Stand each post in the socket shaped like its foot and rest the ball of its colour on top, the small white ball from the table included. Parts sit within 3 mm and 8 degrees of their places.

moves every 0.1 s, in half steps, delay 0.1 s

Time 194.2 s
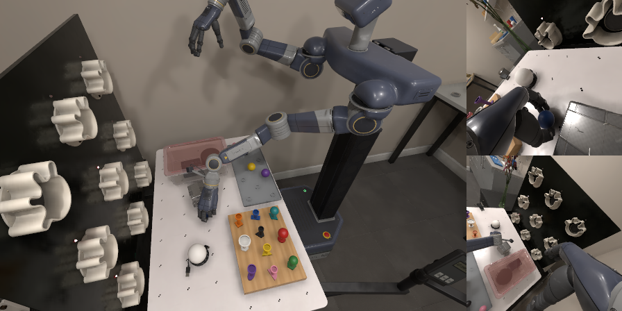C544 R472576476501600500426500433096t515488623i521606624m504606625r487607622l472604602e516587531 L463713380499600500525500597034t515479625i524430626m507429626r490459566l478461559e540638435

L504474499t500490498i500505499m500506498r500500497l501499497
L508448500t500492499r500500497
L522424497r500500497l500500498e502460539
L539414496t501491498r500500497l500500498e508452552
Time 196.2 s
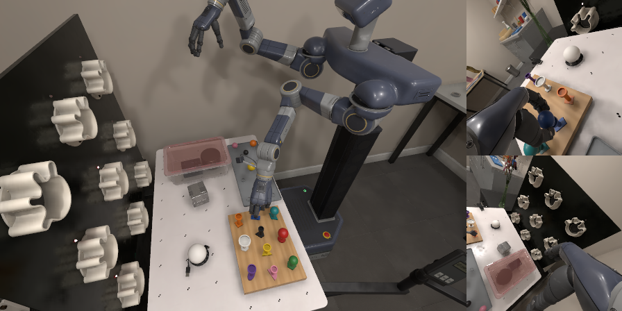C544 R472576476501600500426500433096t515488623i521606624m504606625r487607622l472604602e515587531 L515693374499600500525500597032t515478625i524432626m506431625r490458558l478458552e557620466

Lt500494499i499502499m501503499r501500500
Lt500496500m501502500r500501502l501501501
Lt500494499m500503499l501501502
Lt500492498m500504499
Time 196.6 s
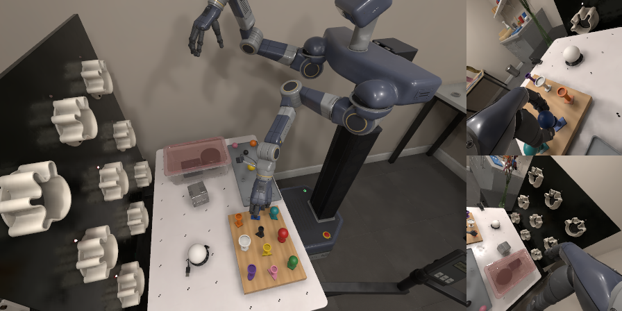C544 R472576476501600500426500433096t515488623i521606624m504606625r487607622l472604602e516587531 L515693374499600500525500597033t515479625i524431625m507430625r490458558l478459553e557620466

L504500499t500493499
Lt500493499
L502502499t500491499i500504500m500505499r500500499l500500499
L501506497i500504499r500499498l500499498
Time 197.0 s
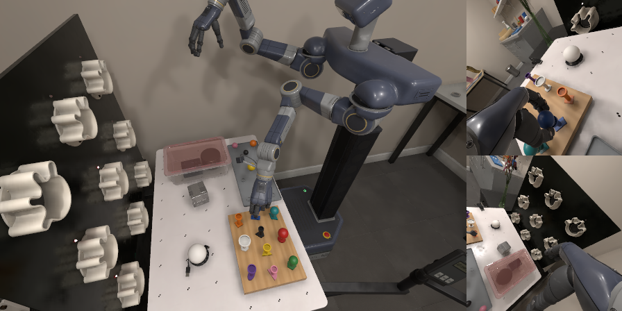C544 R472576476501600500426500433096t515488623i521606624m504606625r487607622l472604602e515587531 L515693374499600500525500597033t515478624i524431625m506430625r490458559l479459554e557620466

L501510497t500492499m500504499
L503510497t500494499i499502499e494500495
L504510499t500495499m500503499r500501501l501501501
Lt500496499i500501500r500501502l501501502
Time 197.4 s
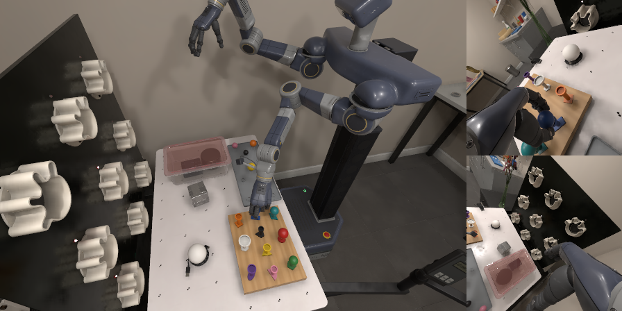C544 R472576476501600500426500433096t515488623i521606624m504606625r487607622l472604602e515587531 L515695374500600500525500597033t515478625i524431625m506430626r490457557l478459552e556621466

Lm500502499r500501503l501501503
Lt501495499m500503499
Lt501493499i499503500m500504499l500500501
Lt501491499m500505499r500500499l500500499
